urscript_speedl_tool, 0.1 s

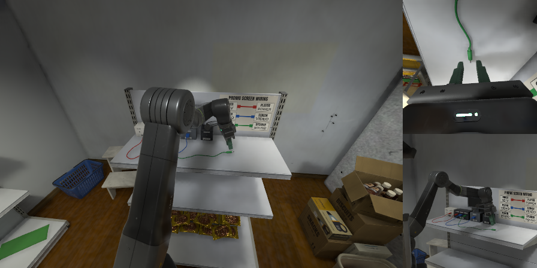R 149 468 643, 26 96 4, -15 0 99, 28. Base. Camera 524, 0 53 85, 100 0 0

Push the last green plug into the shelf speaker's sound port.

speedl(in_tool([0.026, 0.002, 0.092, 0.02, 0.00, 0.06]), a=5)
rq_move(191)
set_base([0.000, 0.000, 0.00])
